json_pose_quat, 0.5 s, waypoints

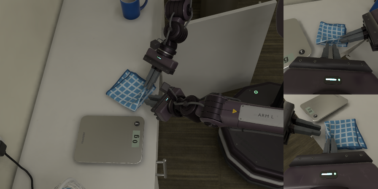R 494 -332 757, 78 12 -62, 16 -99 0, 3. L 533 -279 763, 15 -83 -54, -98 -18 1, 12. Camera 898 213 1734, -31 -45 -84, -75 66 -8
{"right": {"position": [0.494, -0.332, 0.757], "rotation": [0.035, -0.896, -0.072, -0.437], "gripper": 0.003}, "left": {"position": [0.533, -0.279, 0.763], "rotation": [0.309, 0.675, -0.562, 0.365], "gripper": 0.012}}

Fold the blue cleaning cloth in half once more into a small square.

{"right": {"rotation": [0.034, -0.896, -0.072, -0.437], "gripper": 0.001}, "left": {"position": [0.536, -0.293, 0.757], "rotation": [0.307, 0.674, -0.563, 0.368]}}
